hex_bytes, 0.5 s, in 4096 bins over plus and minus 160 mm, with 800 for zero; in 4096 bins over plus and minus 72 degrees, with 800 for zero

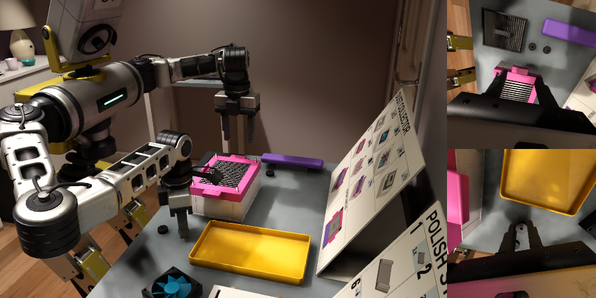R -121 527 707, 0 100 0, 16 0 -99, 23. L 19 411 949, 0 100 0, 93 0 -36, 58. Base. Camera 1351, -2 43 90, 100 6 0

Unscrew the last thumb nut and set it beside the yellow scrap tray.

7F07FB840800800800D5680080080080080080079C800800800
